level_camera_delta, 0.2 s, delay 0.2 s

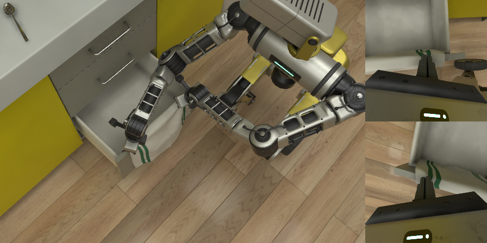R -105 1369 482, -14 99 3, 22 0 98, 2. L 88 1367 689, -24 89 39, 86 1 51, 2. Camera 1765, 6 92 39, 100 -6 0

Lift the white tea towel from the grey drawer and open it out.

R497493506500500500501 L502503501500500499501
